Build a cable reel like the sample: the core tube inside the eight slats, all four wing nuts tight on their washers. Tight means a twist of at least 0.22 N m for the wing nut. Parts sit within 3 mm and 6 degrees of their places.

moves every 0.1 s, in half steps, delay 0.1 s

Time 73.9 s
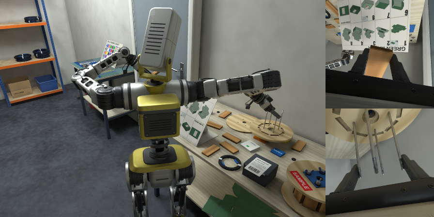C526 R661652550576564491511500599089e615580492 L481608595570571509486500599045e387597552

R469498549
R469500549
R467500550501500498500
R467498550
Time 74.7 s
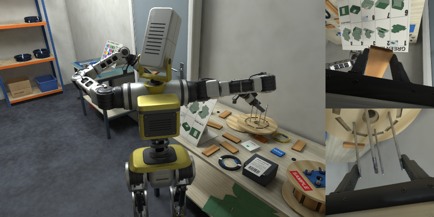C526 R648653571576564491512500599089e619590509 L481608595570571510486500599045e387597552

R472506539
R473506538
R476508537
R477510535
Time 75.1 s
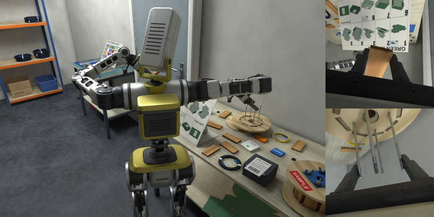C526 R643655579576564491511500599089e620595518 L481608595570571509486500599045e387597552

R479510532
R482508529500500500500
R484508525
R486506522
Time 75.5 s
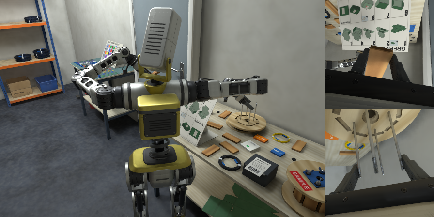C526 R639658586576564491512500599089e618600525 L481608595570571509486500599045e387597552

R486504517
R490502512
R495500508
hold
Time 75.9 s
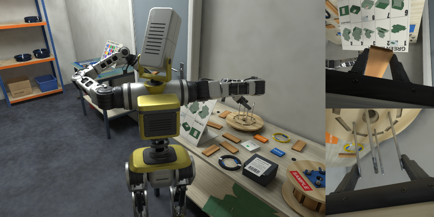C526 R637659590576564491512500599089e617603529 L481608595570571509486500599045e387597552

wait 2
R500500500
R500502500
R497506501
R497506501
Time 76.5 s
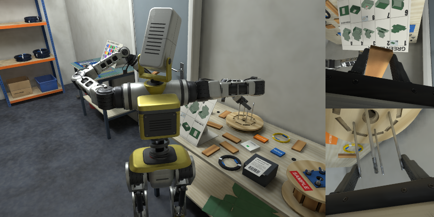C526 R637660590576564491512500599089e617603530 L481608595570571509486500599045e387597552

R498508499
R499510497500502500500
R498510499
R500508500
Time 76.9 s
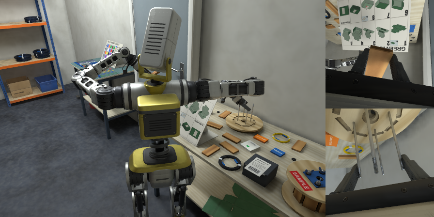C526 R636662590576564491512500599089e617604530 L481608595570571509486500599045e387597552

R500506500
R500504500
hold
hold
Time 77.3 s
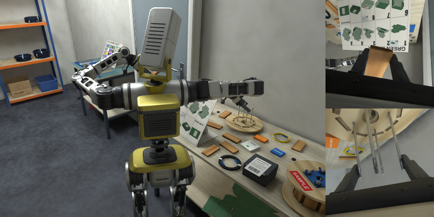C526 R637663590576564490513500599089e617604531 L481608595570571509486500599045e387597552

hold
R499504502499500502519
hold
hold
hold
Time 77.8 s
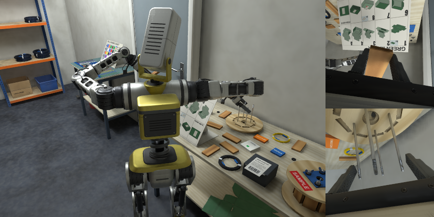C526 R636664590576565490512500599108e617604531 L481608595570571509486500599045e387597552

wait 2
R498490499
R494480498502500501500
R488466500502498504500
R484458502500498507500
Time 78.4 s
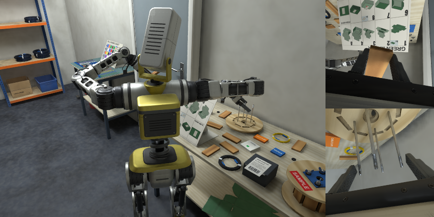C526 R635661590575565491512500599108e617604531 L481608595570571509486500599045e387597552

R483456501498496511500
R481462500497492515496
R482472498498488522500
R485480497498484525500
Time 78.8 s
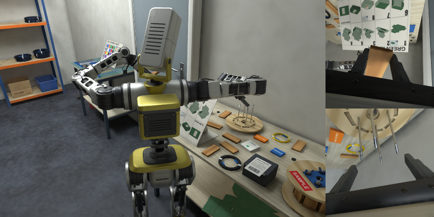C526 R632652590569572494507502600104e618601528 L481608595570571509486500599045e387597552

R486486496495482526500
R484488495495482526495
R484488495497484527500
R484486495497484527500
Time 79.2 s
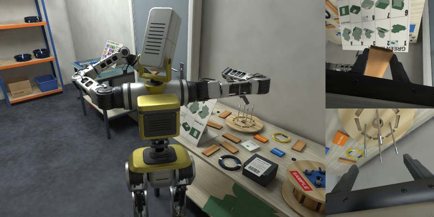C526 R628649589555584500494505600099e619597522 L481608595570571509486500599045e387597552

R484486495495482526500
R482486495495482526495
R482484495497484527500
R483484494496484528500
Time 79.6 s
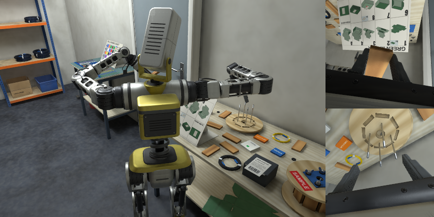C526 R624646588537593503480505598094e620594517 L481608595570571509486500599045e387597552

R484486492494482527500
R483486494495482526496
R484486495498486522500
R486488496497488519500e502506497
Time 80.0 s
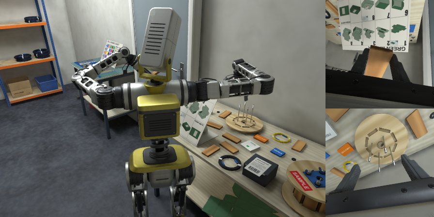C526 R621643587518598504467502594090e620593513 L481608595570571509486500599045e387597552

R492494497497490515500
R496496500498494511500
R499500497500498504500
R498500499
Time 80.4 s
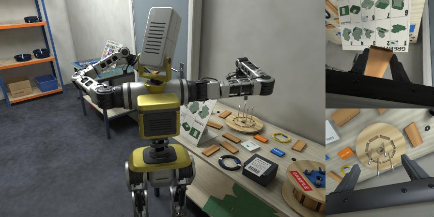C526 R619642586508600503461500592090e620594513 L481608595570571509486500599045e387597552

hold
hold
R496492500500500500503 L506500499501498498500
R489484498499498502497 L509500497500498496500
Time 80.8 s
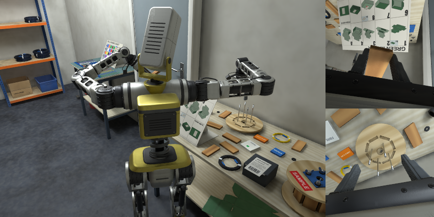C526 R619642586508600503461500592092e620593512 L481608595570571510486500599045e387597552

R479470499499496502500 L516502494503496492500
R471458498499496502497 L523502494503492488500
R464446496498496503500 L531502489504490486500
R462440497498494503500 L535502487505490484500
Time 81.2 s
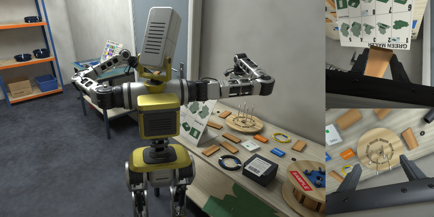C526 R614634586506600503459500591084e620594513 L485608594574566514482500598045e387598552

R461436498498494503500 L538500486505490484500
R462438499498494503495 L534500488504490483500
R472456499498496503500 L524498492503492488500
R484476499 L513500494502496494500
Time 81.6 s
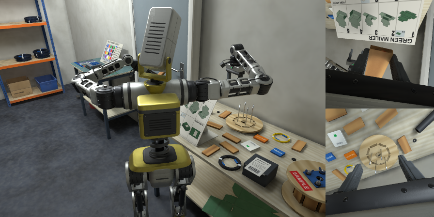C526 R606621585504600502455500589079e619595519 L493609591580556522474499597045e387601551

R491486499 L508500495500498496500
R493488500499500502500e497498508 L508500495500498496500
R492488497499498502500e498498506 L507500497502498497500
R491488499 L508500498502498497500
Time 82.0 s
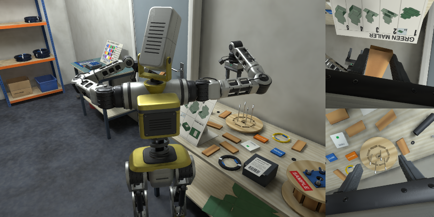C526 R604618585503600501454500589079e619595522 L495608590581553524472499596045e387602551

R491488499 L508500498500498496500
R491486499497498501500 L508500498500498496500
R491486499 L507500497502496497500
R487484499499498502497 L509502497502496497500
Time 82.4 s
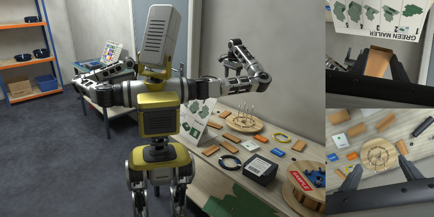C526 R602615585502600501453500588079e619593523 L497608589582551526471499596045e387602551

R480472501499498502500 L515502495502496494500
R472464503499496502500e487418487 L519500493501494491500e506514506
R468464501499496502500e479398477 L522502492502492489500e508524510
R447440504496492502500e464362482 L532502492504490486500e511524512
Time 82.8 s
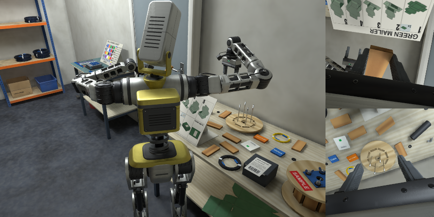C526 R600614584500600500453500588076e619588522 L500609588583546530467500594045e387602551

R415402514498486503496e446320499 L537498491507490485500
R377390525495478504500 L539500487507490485500
R352402530494476506500 L541504488507490485500
R349430527492478509500 L544510488507490485500
